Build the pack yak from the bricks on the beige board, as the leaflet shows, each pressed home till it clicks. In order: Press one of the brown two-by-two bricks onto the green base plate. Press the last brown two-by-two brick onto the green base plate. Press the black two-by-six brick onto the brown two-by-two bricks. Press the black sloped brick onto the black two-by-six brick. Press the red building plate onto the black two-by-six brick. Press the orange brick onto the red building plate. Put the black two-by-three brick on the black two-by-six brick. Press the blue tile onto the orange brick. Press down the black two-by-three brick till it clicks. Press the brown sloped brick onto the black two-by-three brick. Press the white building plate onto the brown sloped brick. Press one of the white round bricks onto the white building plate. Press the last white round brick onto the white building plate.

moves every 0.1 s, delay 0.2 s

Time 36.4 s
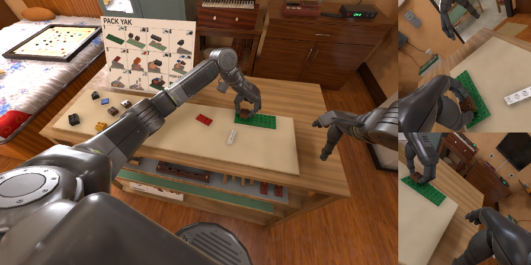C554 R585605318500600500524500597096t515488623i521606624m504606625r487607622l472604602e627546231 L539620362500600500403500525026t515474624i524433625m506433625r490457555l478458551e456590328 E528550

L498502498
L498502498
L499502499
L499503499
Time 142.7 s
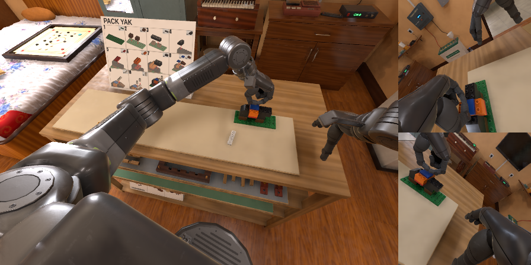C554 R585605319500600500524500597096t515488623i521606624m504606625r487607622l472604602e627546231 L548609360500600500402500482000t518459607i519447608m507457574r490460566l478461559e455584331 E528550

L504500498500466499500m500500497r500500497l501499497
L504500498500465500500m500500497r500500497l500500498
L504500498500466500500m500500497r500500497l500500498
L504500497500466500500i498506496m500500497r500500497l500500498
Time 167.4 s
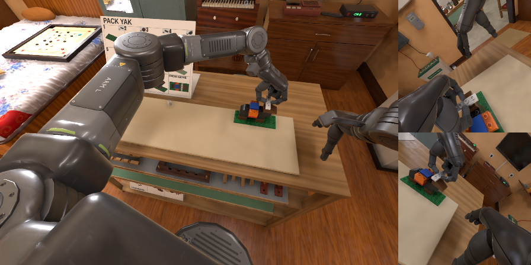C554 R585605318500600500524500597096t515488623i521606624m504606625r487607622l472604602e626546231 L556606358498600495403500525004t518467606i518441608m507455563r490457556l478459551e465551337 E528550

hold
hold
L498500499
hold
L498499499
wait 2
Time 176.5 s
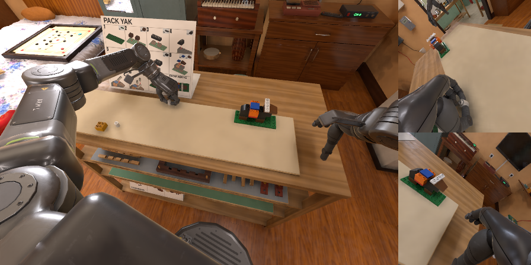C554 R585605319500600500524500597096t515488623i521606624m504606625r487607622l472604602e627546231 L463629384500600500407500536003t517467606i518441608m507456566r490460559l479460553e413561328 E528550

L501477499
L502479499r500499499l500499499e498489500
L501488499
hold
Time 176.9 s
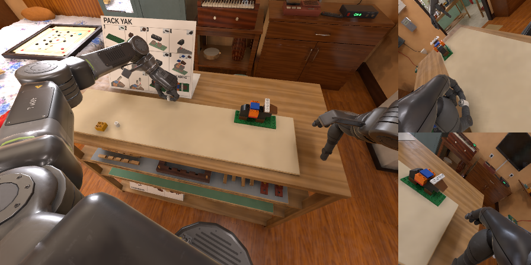C554 R585605319500600500524500597096t515488623i521606624m504606625r487607622l472604602e627546231 L463622384500600500407500536004t517467606i518441608m507456563r490459557l478459552e412559328 E528550

Lr500498499
hold
L503498497
L515495493
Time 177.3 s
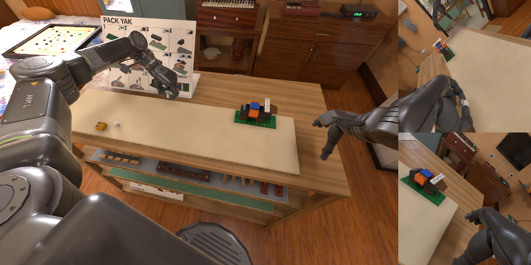C554 R585605318500600500524500597096t515488623i521606624m504606625r487607622l472604602e627546231 L463619384500600500407500536004t517467606i518441608m507455563r490457556l478458551e411557328 E528550

L530492488500499500500
L546489483500498499500
L556487479500498499500
L563487477501497499500e515494508
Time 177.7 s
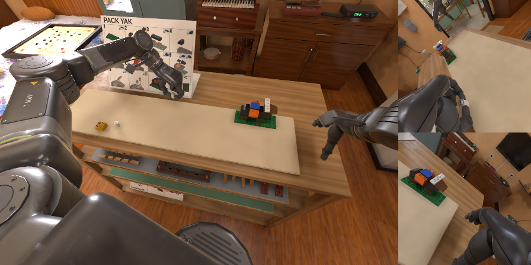C554 R585605318500600500524500597096t515488623i521606624m504606625r487607622l472604602e627546231 L471617381500600500407500535004t517467606i518441608m507455563r490457556l478458551e412556328 E528550

L565487476501497499500e520492510
L565487476501497499500e524493511
L563486475500498499500t501495497i502508496e527495511
L563485476500498498500e532494512
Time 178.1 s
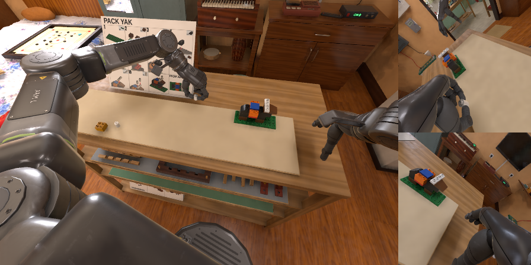C554 R585605319500600500524500597096t515488623i521606624m504606625r487607622l472604602e627546231 L496613373501600501405501532004t518467606i518441608m507455563r490457556l478458551e417555331 E528550

L564484476500497498500e535492511
L564484477501497499500e539492510
L563483477501497499500e543491509
L561484477501497499500e545491507
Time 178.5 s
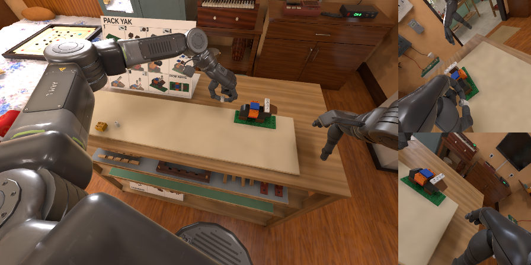C554 R585605319500600500524500597096t515488623i521606624m504606625r487607622l472604602e627546231 L521608364502600501404502529004t518467606i519441608m507455563r490457556l478458551e429552336 E528550

L559486477500497498500e544491504
L553487479e540492501
L543491483501498499500
L527501489t499496498i500507496
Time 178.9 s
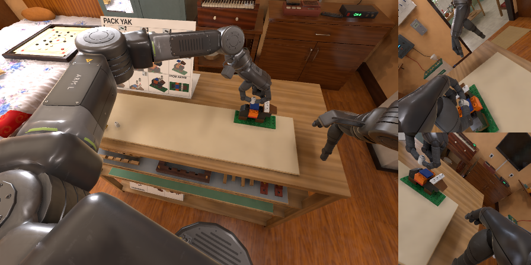C554 R585605319500600500524500597096t515488623i521606624m504606625r487607622l472604602e627546231 L545602355503600501403503525004t518467606i519441608m507455563r490457556l478458551e446548338 E528550

L512512494t500498499i500505498
L502512499t499499499i500504498m500500501r499501501l501500501
L500504500500500499500m500500502r500501502l501501501
Ll501501502
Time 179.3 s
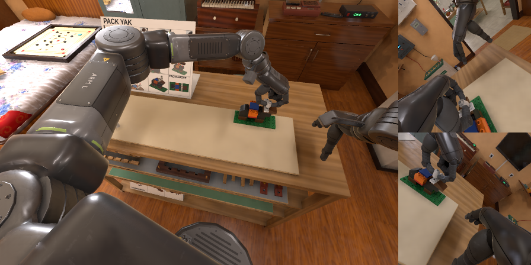C554 R585605319500600500524500597096t515488623i521606624m504606625r487607622l472604602e626546231 L555604352503600502403503524004t518467606i518441608m507455563r490457556l478458551e456548338 E528550

hold
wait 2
Lt500498499i501505497
L498500499
Ll500500499
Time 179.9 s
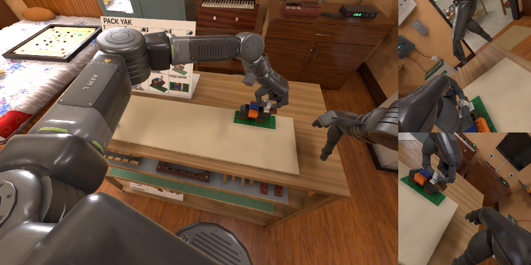C554 R585605319500600500524500597096t515488623i521606624m504606625r487607622l472604602e626546231 L555604352504600502403504524004t518467606i518441608m507455565r490458558l479459553e456549338 E528550

Lm500500499
Lr499500499l500499499
hold
Lt500497499m500500499
L499500500i501506497r500499499l500500499
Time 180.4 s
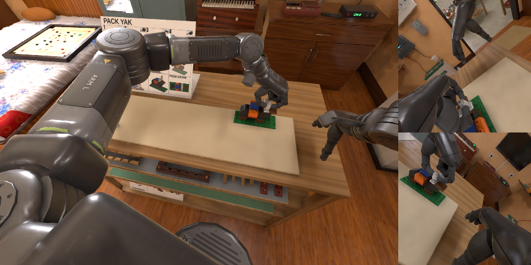C554 R585605319500600500524500597096t515488623i521606624m504606625r487607622l472604602e626546231 L555605352504600502403504524004t518467606i518441608m507455564r490458557l478458552e456549338 E528550

L498501500
L499503500t500497498
L499503499
L499503499t500496498m500500499
L499502499
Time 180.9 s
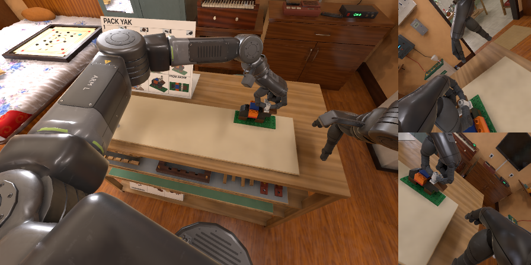C554 R585605319500600500524500597096t515488623i521606624m504606625r487607622l472604602e627546231 L555606352504600502403504524004t518467606i518441608m507455563r490457556l478459551e456549338 E528550

L499502500
Li501507496
Lt500495498
Li502508496
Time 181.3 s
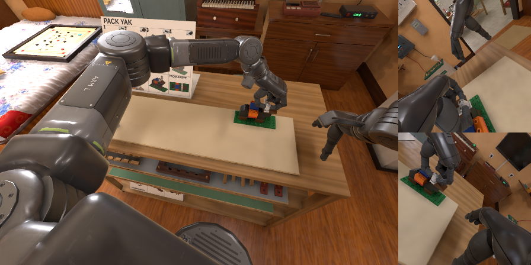C554 R585605319500600500524500597096t515488623i521606624m504606625r487607622l472604602e627546231 L555606352504600502403504524004t518467606i518441608m507455563r490457556l478459551e456550339 E528550

hold
hold
L499499499
L499497498
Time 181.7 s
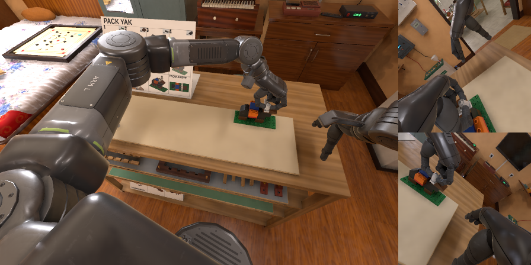C554 R585605319500600500524500597096t515488623i521606624m504606625r487607622l472604602e627546231 L555606352504600502403504524004t518467606i519441608m507455563r490457556l478459551e456550339 E528550

L500497499
L500498499t500496498i500507496
L500500499
L500501499
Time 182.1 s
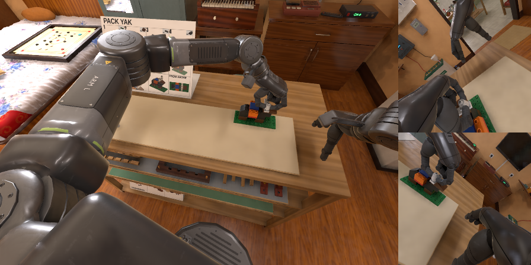C554 R585605319500600500524500597096t515488623i521606624m504606625r487607622l472604602e626546231 L555606352504600502403504524004t518467606i519441608m507455563r490457556l478459551e456550338 E528550

L500502499
L499502499t500497499i501506497r500500499
L499502499t500498499i501505497
Lt500497499i501506497
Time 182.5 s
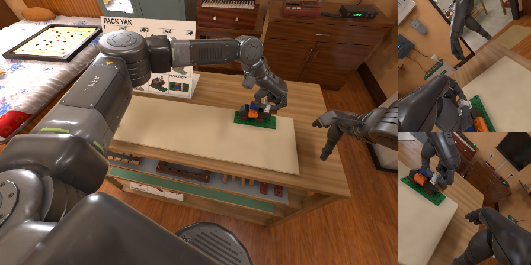C554 R585605319500600500524500597096t515488623i521606624m504606625r487607622l472604602e627546231 L555607352504600502403504524004t518467606i518441608m507455563r490457556l478459551e456550338 E528550

Lt500496498
Lt500495498i501507496
hold
L499502499
L499504499
L499505499
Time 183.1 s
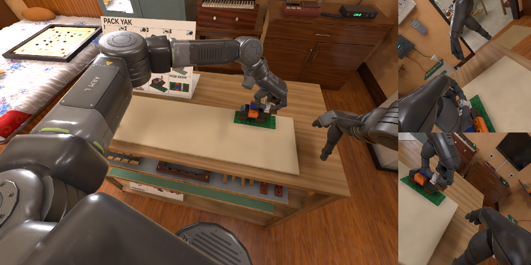C554 R585605319500600500524500597096t515488623i521606624m504606625r487607622l472604602e627546231 L555607352504600502403504524004t518467606i518441608m507455563r490457556l478459551e456550339 E528550

hold
hold
L499501499t500497499i501504498
L499499499t500501500i500501500
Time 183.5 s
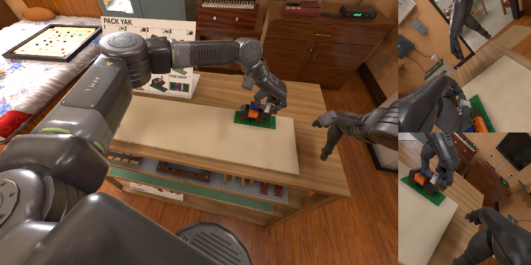C554 R585605319500600500524500597096t515488623i521606624m504606625r487607622l472604602e627546231 L555607352504600502403504524004t518467606i518441608m507455563r490457556l478459551e456551338 E528550

Li500499500
Lt500502500i500498500
Lt500503500i500497500
Lt500503500i500497500
Lt500503500i499496500m500500501r500500501l500500501
L499496499t500501500m500501506r500502504l500501504
L499484500m500502507r500501504l500501503e500489500
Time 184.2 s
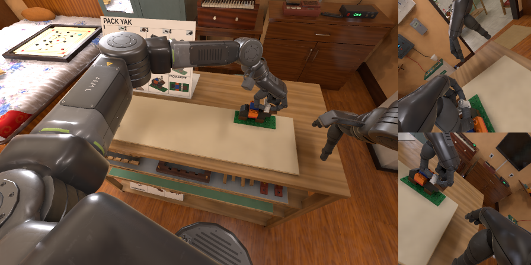C554 R585605319500600500524500597096t515488623i521606624m504606625r487607622l472604602e626546231 L555608352504600502403504524009t518471606i518438608m507455563r490457556l478459551e456551338 E528550

L495472500501501500500t500501500i500498500m500501507r500502506l501502505
L477473500501504500500m500500506r500500504l501500503
L457483500500507501500r500500504l500500503
L441495501499508501500r500500502l500500502e451502498
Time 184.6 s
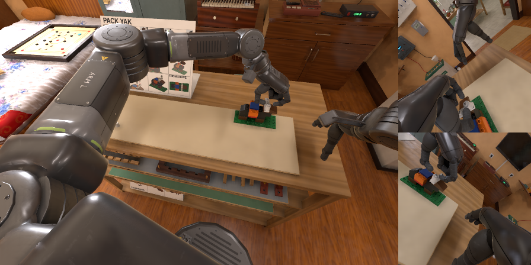C554 R585605318500600500524500597096t515488623i521606624m504606625r487607622l472604602e626546231 L554601352504600502403503525011t518472606i517435608m507457570r490459561l478460555e455547338 E528550

L436503501499509501500m499500501r500500502e449505495
L434509501500510501500l501500501e449508492
L434511500500511501500r500500502l501500501e450510489
L434511500499511501500r500501501e454509487
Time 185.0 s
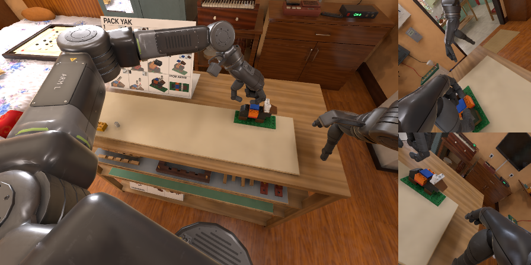C554 R585605319500600500524500597096t515488623i521606624m504606625r487607622l472604602e627546231 L532600352503600502406503535012t518473606i518434608m506457574r490459564l478460558e438547338 E528550

L434510501499510501500r500501501e455508484
L434510502499510501500l500501501e458506482
L433510502500510501500e460505480
L433508503500511501500e465504480
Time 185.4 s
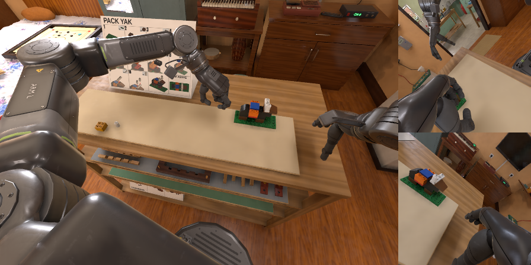C554 R585605318500600500524500597096t515488623i521606624m504606625r487607622l472604602e627546231 L506604353503600502412502548012t518473606i518434608m506457574r490460566l479460559e419550332 E528550

L433508503500511501500e467503479
L434509503499510501500e471502480
L435511502499510501500
L434510501499510501500
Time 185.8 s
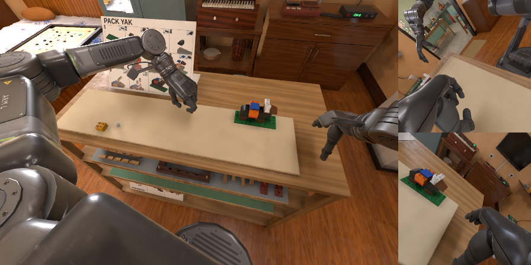C554 R585605319500600500524500597096t515488623i521606624m504606625r487607622l472604602e627546231 L479608354503600502420501560012t518473606i518434608m506457574r490460566l479461560e404552324 E528550

L433509499500510502500
L434508499500510502500
L434508499500511502500
L433508500500510501500
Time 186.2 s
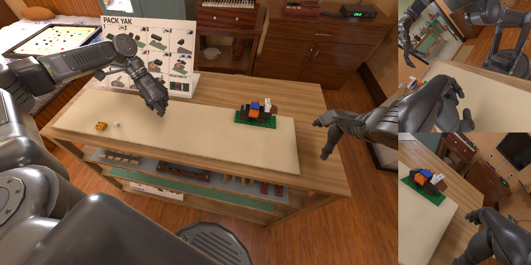C554 R585605319500600500524500597096t515488623i521606624m504606625r487607622l472604602e627546231 L453612355502600501429501570012t518473606i518434608m506457574r490460566l479461560e394552315 E528550

L433509500500510501500
L436508500500510501500
L444508500500509502500
L461511500500506502500
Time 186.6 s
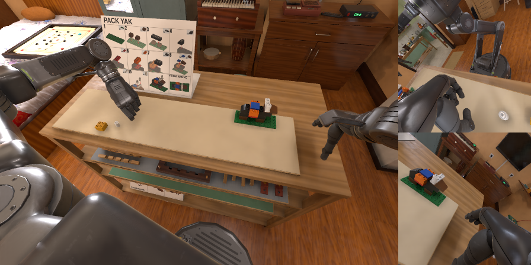C554 R585605319500600500524500597096t515488623i521606624m504606625r487607622l472604602e627546231 L427615355502600500439501579012t518473606i518434608m506457574r490460566l479461560e387553308 E528550

L478514500
L492510500500502501500
L498504500
hold
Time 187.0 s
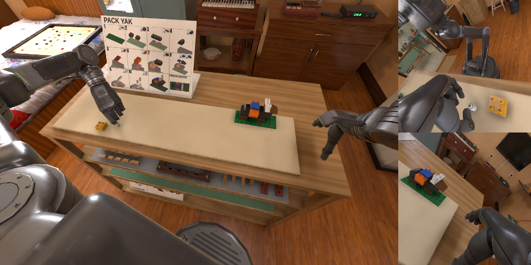C554 R585605319500600500524500597096t515488623i521606624m504606625r487607622l472604602e627546231 L413620355501600500445500584012t518473606i518434608m506457574r490460566l479461560e386553307 E528550

L501499499
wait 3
L502498499
L503498499
hold
